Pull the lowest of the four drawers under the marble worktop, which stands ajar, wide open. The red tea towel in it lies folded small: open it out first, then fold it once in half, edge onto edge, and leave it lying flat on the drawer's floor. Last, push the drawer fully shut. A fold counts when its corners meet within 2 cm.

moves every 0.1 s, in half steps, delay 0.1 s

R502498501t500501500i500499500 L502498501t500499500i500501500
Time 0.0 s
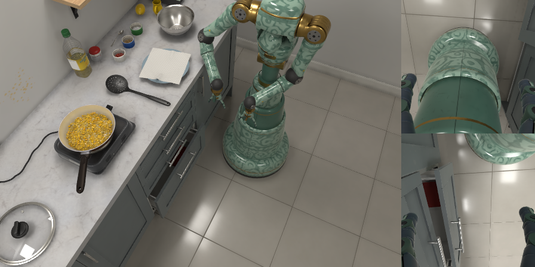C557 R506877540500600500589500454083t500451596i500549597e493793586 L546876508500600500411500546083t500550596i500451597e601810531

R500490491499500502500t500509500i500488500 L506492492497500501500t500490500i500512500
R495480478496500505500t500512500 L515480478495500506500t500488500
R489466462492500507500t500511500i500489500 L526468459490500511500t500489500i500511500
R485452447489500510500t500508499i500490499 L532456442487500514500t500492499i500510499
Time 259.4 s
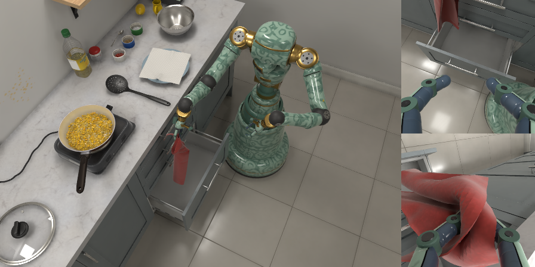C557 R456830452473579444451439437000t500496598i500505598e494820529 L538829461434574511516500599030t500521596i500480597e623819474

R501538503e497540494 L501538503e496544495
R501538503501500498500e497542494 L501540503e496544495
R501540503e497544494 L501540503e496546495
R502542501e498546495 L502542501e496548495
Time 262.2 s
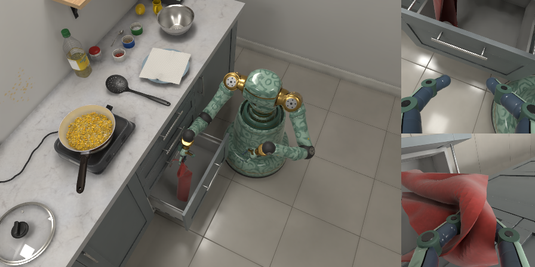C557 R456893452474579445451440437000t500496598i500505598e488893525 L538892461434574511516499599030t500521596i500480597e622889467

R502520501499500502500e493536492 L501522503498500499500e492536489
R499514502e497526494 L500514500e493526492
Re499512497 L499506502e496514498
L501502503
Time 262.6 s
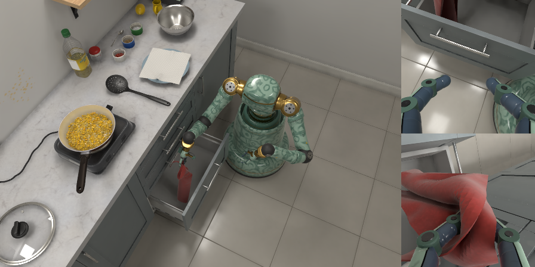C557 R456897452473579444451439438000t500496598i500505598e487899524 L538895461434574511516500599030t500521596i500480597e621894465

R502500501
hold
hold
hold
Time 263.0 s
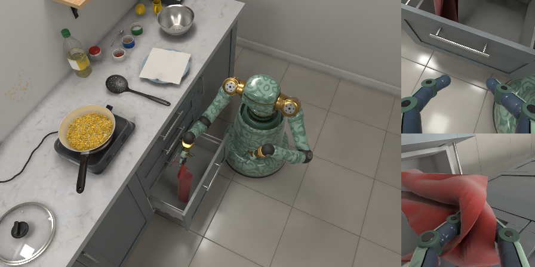C557 R456897452473579445451439437000t500496598i500505598e487899524 L538896461434574511516500599030t500521596i500480597e621894465

hold
R493504492500494504500
R483510480502488510500
R476514472503484515500
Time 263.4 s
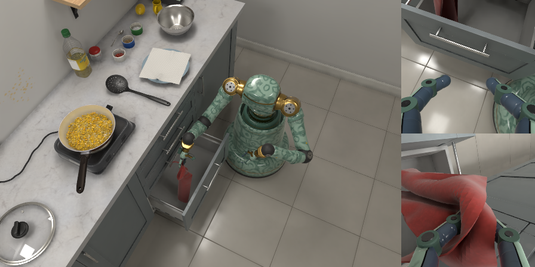C557 R455898450473578444456438435000t500496598i500505598e487898524 L538896461434574511516500599030t500521596i500480597e621894465

R472516467504482518500
R471516464504480518500
R471516464504480518500
R470518464503480520500
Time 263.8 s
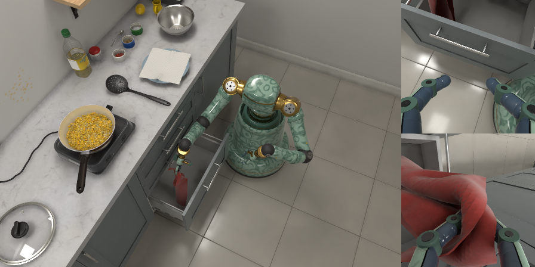C557 R448902442471576442474436428000t500496598i500505598e485893520 L538896461434574511516500599030t500521596i500480597e621894465

R470518462505480521500
R471516464506480519500
R474514468504480518500
R480512474501484514500
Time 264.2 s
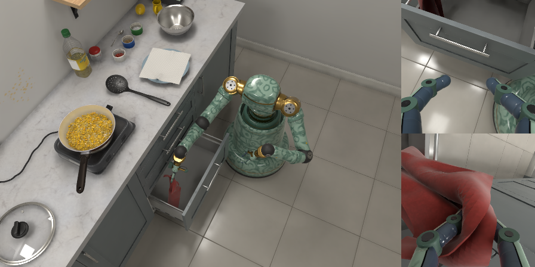C557 R442906434469574440495436423000t500496598i500505598e484886515 L538896461434574511516500599030t500521596i500480597e621894465

R486508484502490510500
R494502494
R500498500
hold
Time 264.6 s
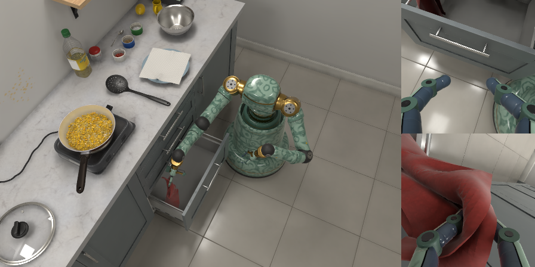C557 R440907431468573439501436423000t500496598i500505598e485883512 L538896461434574511516500599030t500521596i500480597e621894465

hold
hold
hold
hold
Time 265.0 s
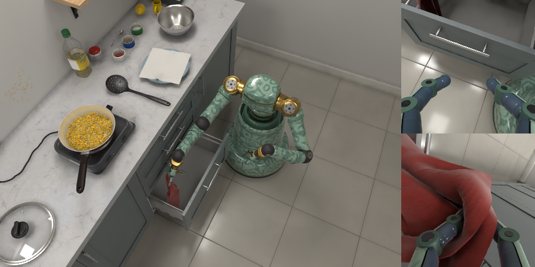C557 R440907431468573439501436423000t500496598i500505598e485883512 L538896461434574511516500599030t500521596i500480597e621894465

R501498503500498500500
hold
hold
hold
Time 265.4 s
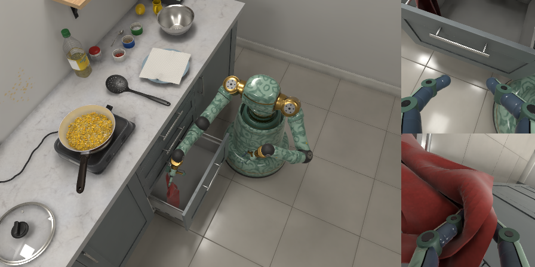C557 R440907431469573439502437423000t500496598i500505598e485883512 L538896461434574511516500599030t500521596i500480597e621894465

hold
hold
hold
hold
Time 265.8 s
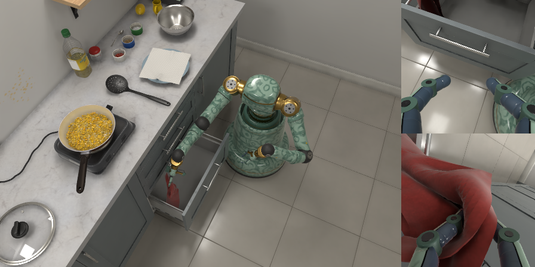C557 R440907431469573439502437423000t500496598i500505598e485883512 L538896461434574511516500599030t500521596i500480597e621894465

hold
hold
hold
hold
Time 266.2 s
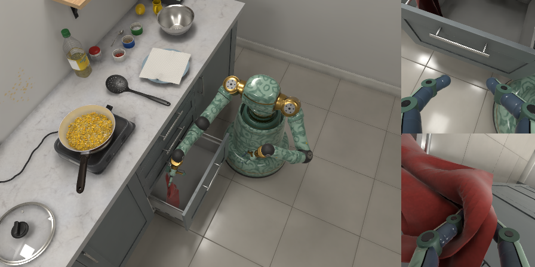C557 R440907431469573439502437423000t500496598i500505598e485883512 L538896461434574511516500599030t500521596i500480597e621894465

hold
hold
hold
hold
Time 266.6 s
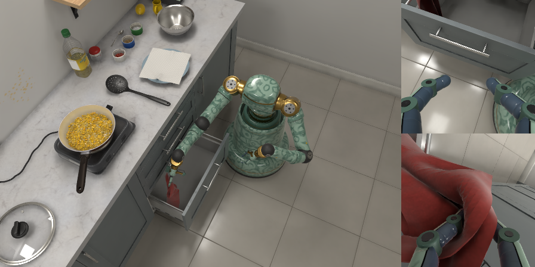C557 R440907431469573439502437423000t500496598i500505598e485883512 L538896461434574511516500599030t500521596i500480597e621894465

hold
hold
hold
hold
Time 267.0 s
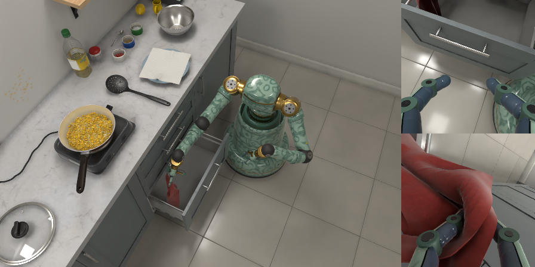C557 R440907431469573439502437423000t500496598i500505598e485883512 L538896461434574511516500599030t500521596i500480597e621894465

hold
hold
hold
hold
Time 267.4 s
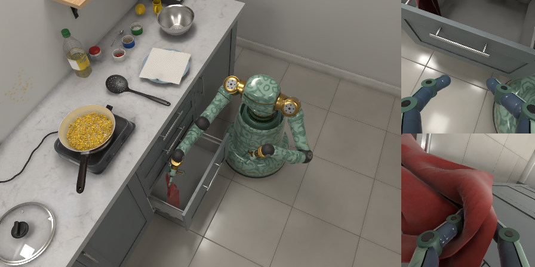C557 R440907431469573439502437423000t500496598i500505598e485883512 L538896461434574511516500599030t500521596i500480597e621894465

hold
hold
hold
hold
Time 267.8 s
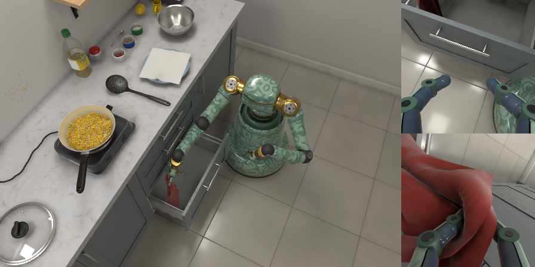C557 R440907431469573439502437423000t500496598i500505598e485883512 L538896461434574511516500599030t500521596i500480597e621894465

hold
hold
hold
hold
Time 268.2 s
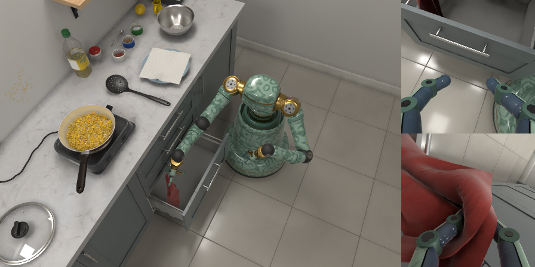C557 R440907431469573439502437423000t500496598i500505598e485883512 L538896461434574511516500599030t500521596i500480597e621894465

hold
hold
hold
hold
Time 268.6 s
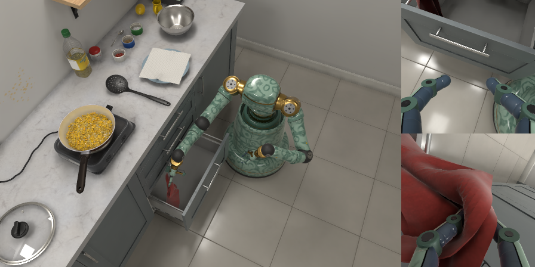C557 R440907431469573439502437423000t500496598i500505598e485883512 L538896461434574511516500599030t500521596i500480597e621894465

hold
hold
hold
hold
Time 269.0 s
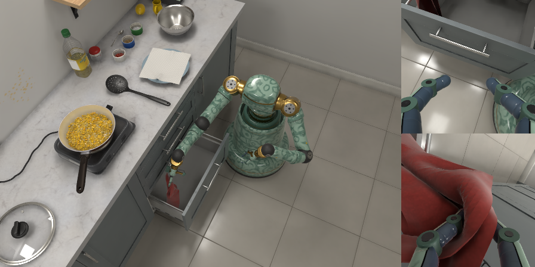C557 R440907431469573439502437423000t500496598i500505598e485883512 L538896461434574511516500599030t500521596i500480597e621894465

hold
hold
hold
R504498502497504494500
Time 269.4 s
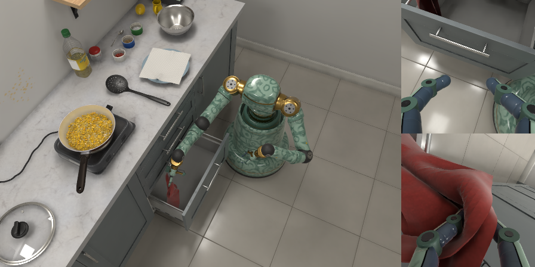C557 R440907431469573439502437423000t500496598i500505598e485883512 L538896461434574511516500599030t500521596i500480597e621894465

R505498503496510486500
R507496504493514478500
R510496503492516473500
R510496503490518472500
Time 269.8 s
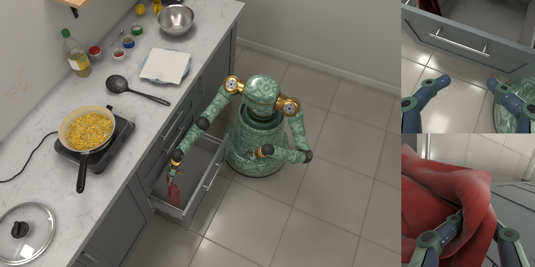C557 R441907431474575439485434426000t500496598i500505598e485883511 L538896461434574511516500599030t500521596i500480597e621894465

R508496502490518472500
R509496505491518470500
R509496505491520470500
R510498503490520472500
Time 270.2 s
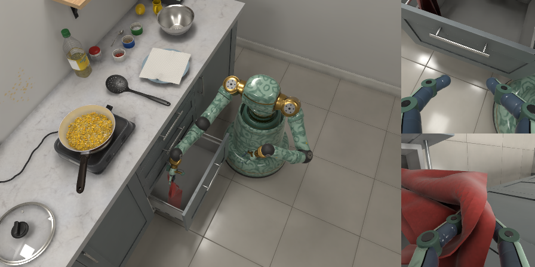C557 R443907431482575436460435435000t500496598i500505598e485883511 L538896461434574511516500599030t500521596i500480597e621894465

R510498503490518472500
R508496502490516472500
R507498504492516473500
R507498504494512481500
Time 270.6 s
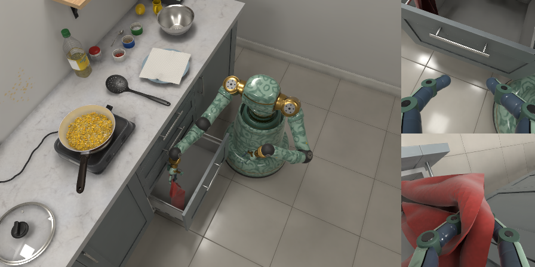C557 R444907431489574433439442446000t500496598i500505598e486883511 L538896461434574511516500599030t500521596i500480597e621894465

R505496503495508488500
R503496504498504495500
hold
hold
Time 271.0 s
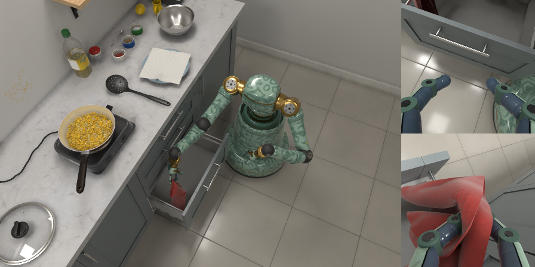C557 R445907431491573433434445449000t500497598i500505598e486884511 L538896461434574511516500599030t500521596i500480597e621894465

hold
hold
hold
hold
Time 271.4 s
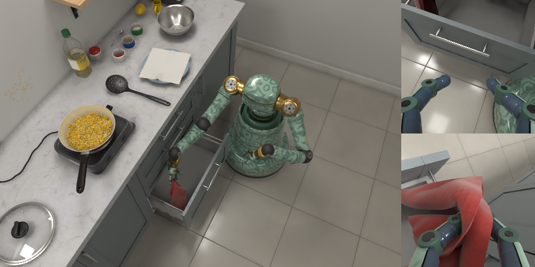C557 R445907431490573433434444449000t500497598i500505598e486884511 L538896461434574511516500599030t500521596i500480597e621894465

R502496501
hold
R501498503
hold
hold
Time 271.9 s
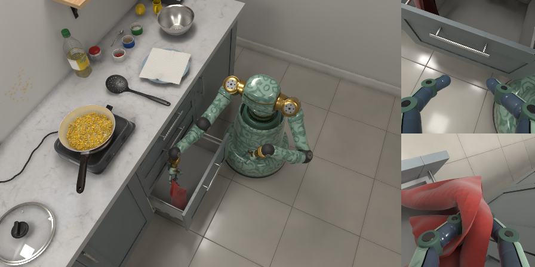C557 R444907431490573433434444449000t500497598i500505598e486884511 L538896461434574511516500599030t500521596i500480597e621894465

hold
hold
hold
hold
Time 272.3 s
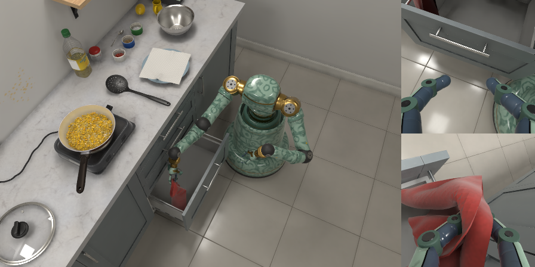C557 R444907431490573433434444449000t500497598i500505598e486884511 L538896461434574511516500599030t500521596i500480597e621894465

hold
hold
hold
hold
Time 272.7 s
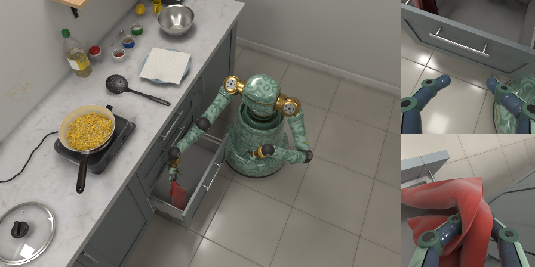C557 R444907431490573433434444449000t500497598i500505598e486884511 L538896461434574511516500599030t500521596i500480597e621894465

hold
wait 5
R501508503
R502518505501500498500
R501522507
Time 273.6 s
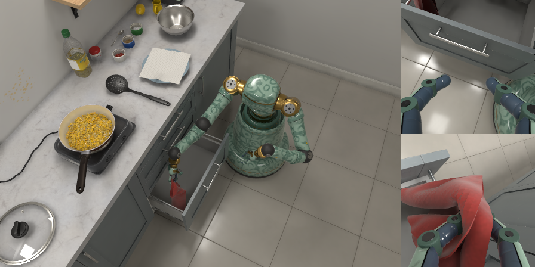C557 R444909432491574433434445449000t500497598i500505598e486884511 L538896461434574511516500599030t500521596i500480597e621894465

R502522510503500499500
R504522514504500500500
R505524516504498500500
R506526519504498500500
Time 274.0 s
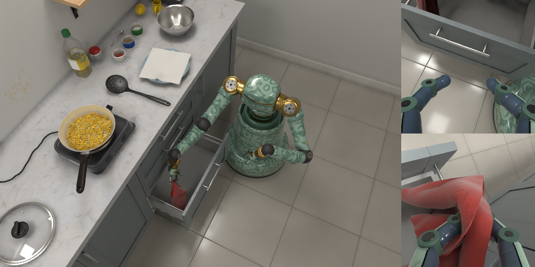C557 R445915434492575435434447447000t500497598i500505598e487886512 L538896461434574511516500599030t500521596i500480597e621894465

R509524521506498501500
R509524521506498501500
R509524521506498501500
R508522523506498501500
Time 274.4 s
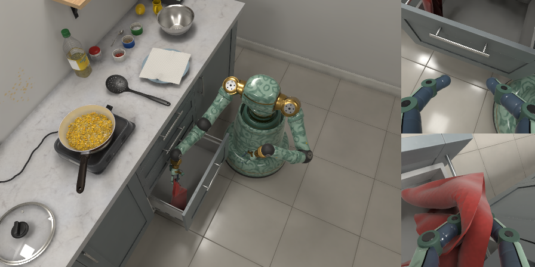C557 R446920438492578438436449443000t500497598i500505598e487891515 L538896461434574511516500599030t500521596i500480597e621894465

R510524523506496501500
R510524523505496503500
R509524525507498504500
R510526528508498502500
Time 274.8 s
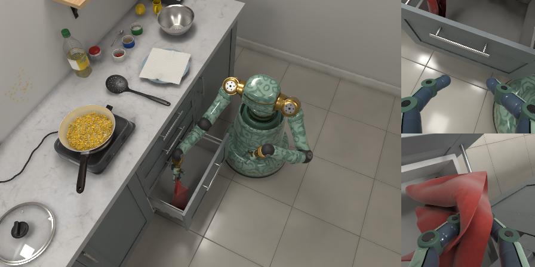C557 R448926443492581442438450439000t500497598i500505598e488896519 L538896461434574511516500599030t500521596i500480597e621894465

R512528529508496502500
R514526530508496502500
R514526530507496504500
R512526529507496504500
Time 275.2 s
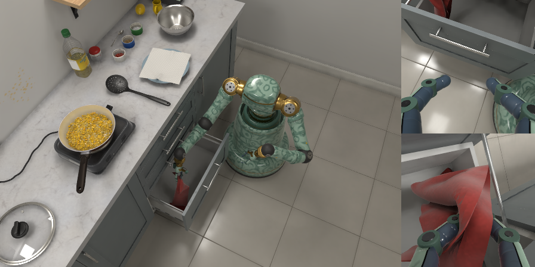C557 R450933449492584447440453435000t500497598i500505598e489901524 L538896461434574511516500599030t500521596i500480597e621894465

R512526529507498504500
R512526529507498504500
R512526529508496502500
R509522525508496502500
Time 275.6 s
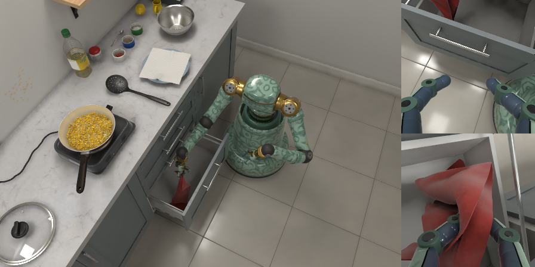C557 R453939455491587451443455431000t500497598i500505598e491905529 L538896461434574511516500599030t500521596i500480597e621894465

R508518520505498503500
R505510512
hold
hold
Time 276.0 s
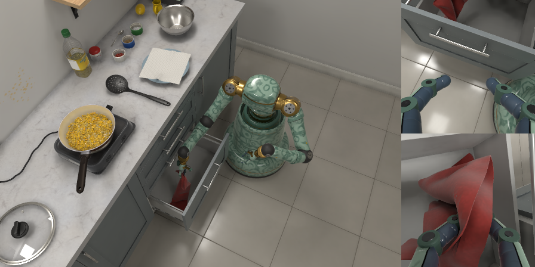C557 R453942458490588454444456429000t500497598i500505598e491906532 L538896461434574511516500599030t500521596i500480597e621894465

hold
hold
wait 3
L498496499499498502500t500501500i500499500
L483488493499494502500t500513500i500487500
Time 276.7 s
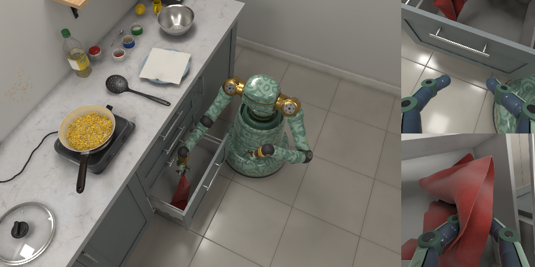C557 R453942458490588453444456429000t500497598i500505598e491906532 L538896461434574510515500599030t500521596i500480597e621894465

L464478488499488502500t500515500i500485500
L441466478499480502500
L424456469499474502500
L415448464501472503500
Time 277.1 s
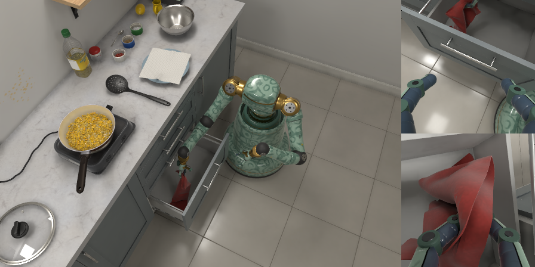C557 R453942458490588454444456429000t500497598i500505598e491906532 L526889455432573501502501600058t500535596i500466597e607892461

L412446465500472504500
L412448465498470504500
L412448465498470504500
L412448465498470504500
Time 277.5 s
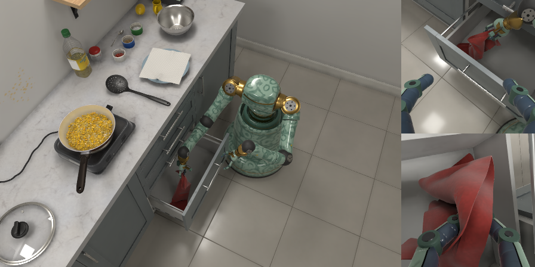C557 R453942458490588453444456429000t500497598i500505598e491906532 L507878447432572486480500598060t500536596i500465597e587884458

L412446465498470504500
L412446465498470504500
L414448466501470503500
L420452467501472503500
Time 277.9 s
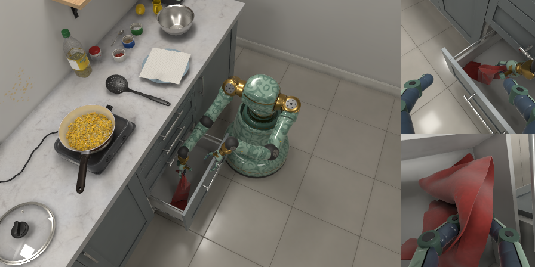C557 R453942458490588453444456429000t500497598i500505598e491906532 L487867438436571471458500591060t500536596i500465597e568869461

L430456470498476504500
L450468478498482504500
L471482487499488502500
L489492494
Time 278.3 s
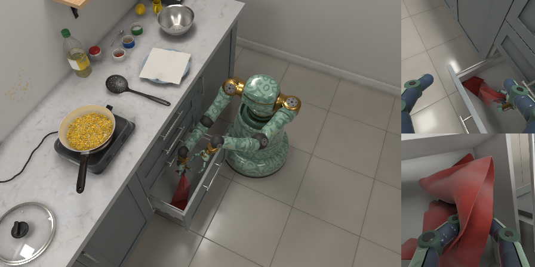C557 R453942458490588453444456429000t500497598i500505598e491906532 L475860433439569461446500584060t500536596i500465597e556856468

L500496500
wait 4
L504498500
hold
hold
hold
R499478493498500499500
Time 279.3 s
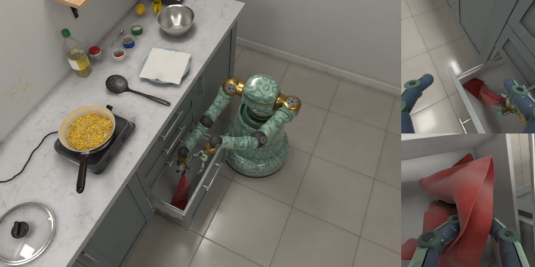C557 R453942458490588453444456429000t500497598i500505598e491906532 L475860433439569461446500584060t500536596i500465597e556856469

R497458485495502497500
R495448479493504496500
R494442477493504496500
R492440476493502496500
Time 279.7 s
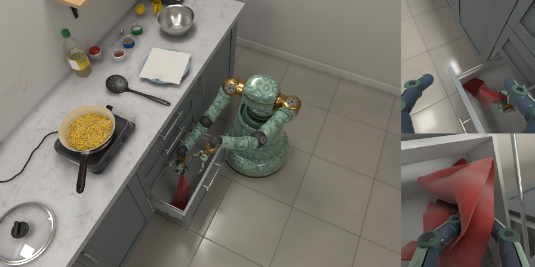C557 R452933454491586450442455432000t500497598i500505598e489903528 L475860433439569461446500584060t500536596i500465597e556856469

R492442476493502496500
R492444476491504495500
R492448473491504495500
R492454473491504495500
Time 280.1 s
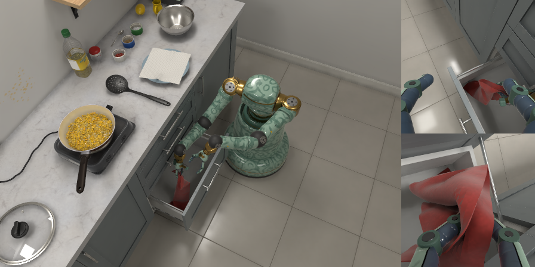C557 R450921448493584445439453436000t500497598i500505598e487898523 L475860433439569461446500584060t500536596i500465597e556856469

R491460475491504495500
R491464475491504495500
R492464473490504497500
R492466473490504497500
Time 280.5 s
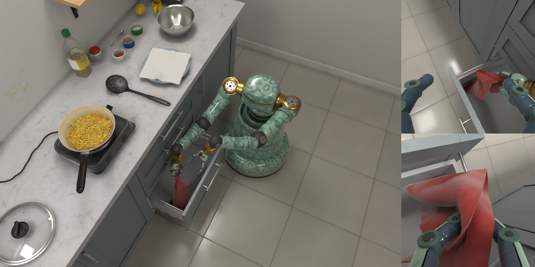C557 R448913442495580440435452441000t500497598i500505598e486892517 L475860433439569461446500584060t500536596i500465597e556856469

R492466473491504495500
R492470476491502495500
R494476481492502498500
R498484490
